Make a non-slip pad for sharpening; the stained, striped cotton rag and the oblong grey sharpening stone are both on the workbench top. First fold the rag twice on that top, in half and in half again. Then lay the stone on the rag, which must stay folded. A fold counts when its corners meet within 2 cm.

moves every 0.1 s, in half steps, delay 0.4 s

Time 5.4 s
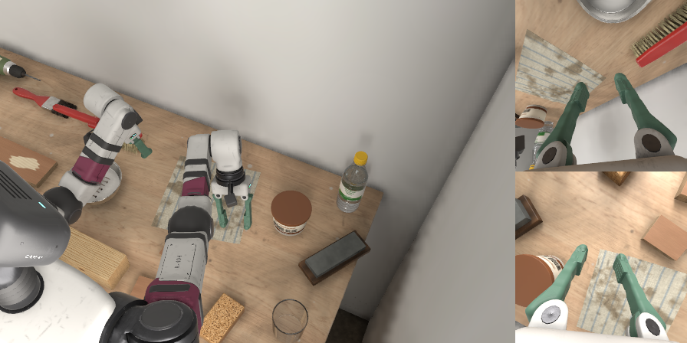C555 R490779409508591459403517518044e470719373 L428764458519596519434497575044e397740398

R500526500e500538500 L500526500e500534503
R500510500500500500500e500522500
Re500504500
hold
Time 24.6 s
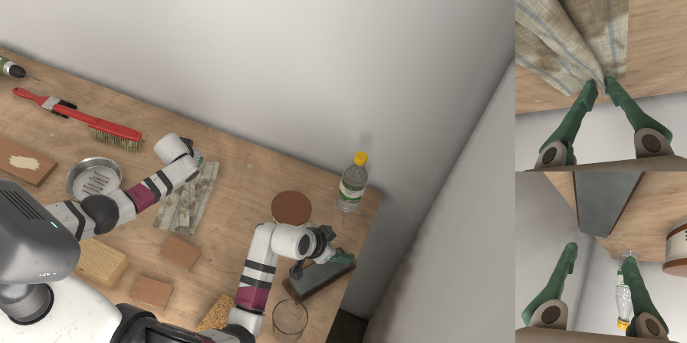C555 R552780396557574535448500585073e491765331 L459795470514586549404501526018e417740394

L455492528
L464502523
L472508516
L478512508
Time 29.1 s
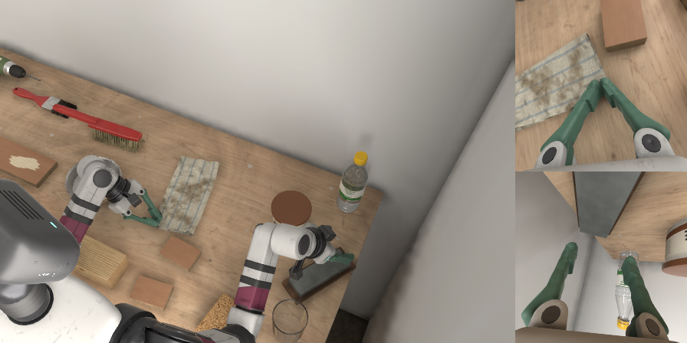C555 R552780396557574535448500585073e491765331 L439797421561576480459509409000e384768376

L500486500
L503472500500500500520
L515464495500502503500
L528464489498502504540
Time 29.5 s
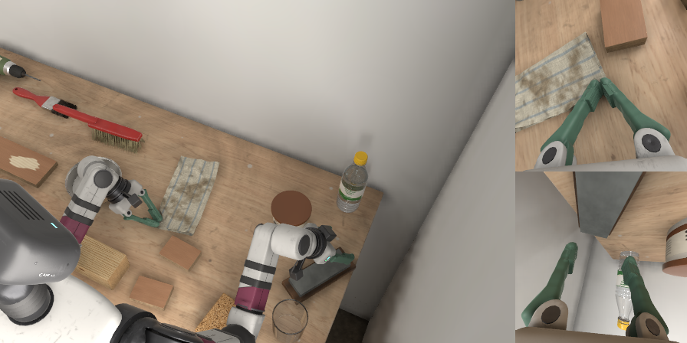C555 R553780396557574535448500585073e491765331 L439797421561576480458509409000e384768376

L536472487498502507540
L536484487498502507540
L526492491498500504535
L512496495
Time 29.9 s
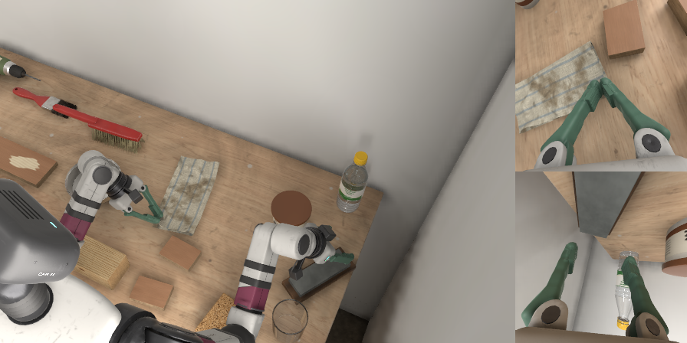C555 R552780396558574535448500585073e491765331 L441791420560577479458508410000e386768377

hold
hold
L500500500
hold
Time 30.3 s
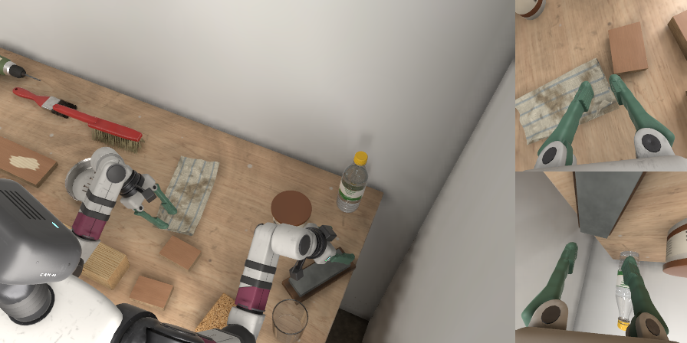C555 R553780396557574535448500585073e491765331 L448787418557579478457506410033e395765376

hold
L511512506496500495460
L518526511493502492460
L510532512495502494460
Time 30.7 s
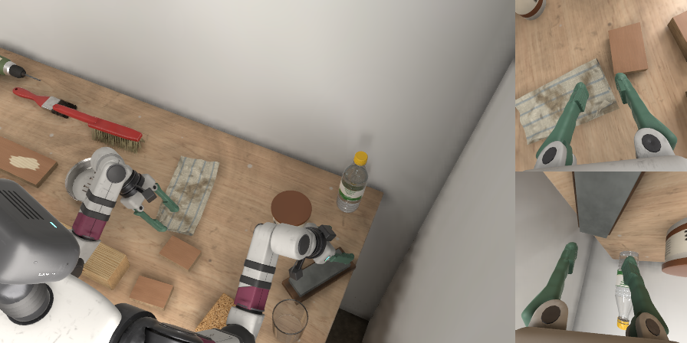C555 R552780396557574535448500585073e491765331 L448787418557579478457506410046e395765376

L498530510499500496500
L484520506506496498460
L471508504510496499462
L466502503507496499500
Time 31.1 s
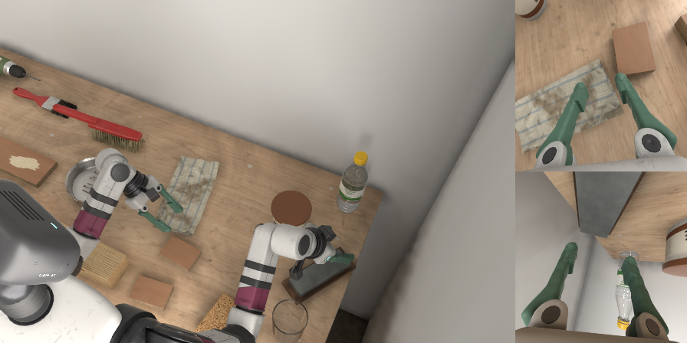C555 R552780396557574535448500585073e491765331 L450791419559576475456504410046e394765378

L467504502
L472508501
L477508501
L486508499
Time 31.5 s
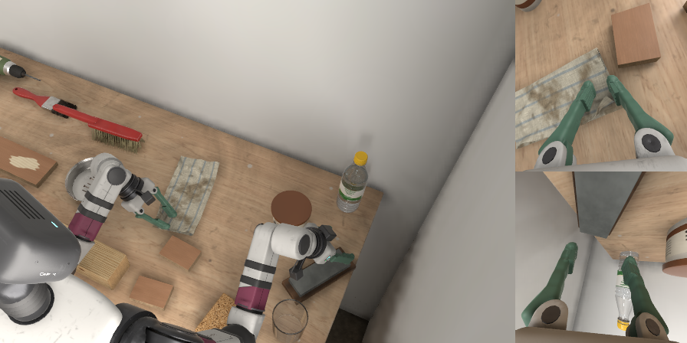C555 R553780396557574535448500585073e491765331 L446795421561576479458508410016e391766377

L490508498
hold
hold
hold
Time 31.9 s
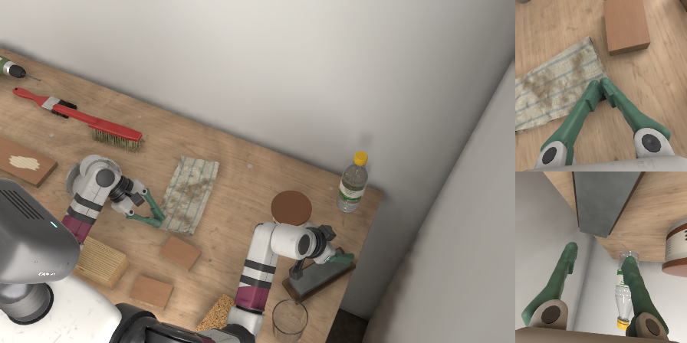C555 R552780397557574535448500585073e491765331 L440796421561576480459509409000e385768376

hold
hold
L500500500
L498484501
L498466501500500500515
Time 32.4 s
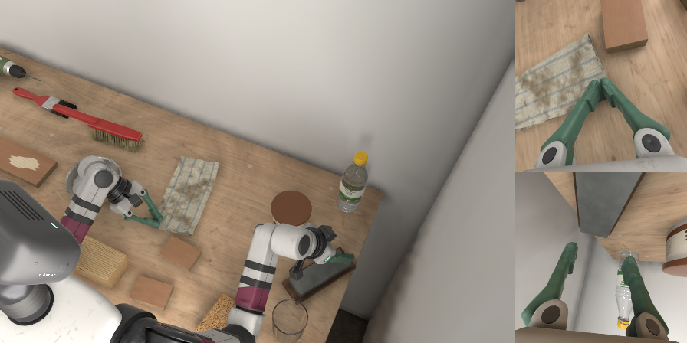C555 R553780396557574535448500585073e491765331 L440797421561576480459509409000e384768375

L509454498501502502500
L520456493498502504540
L532474488498502507500
L538494486498502507540
L531502490498502504539
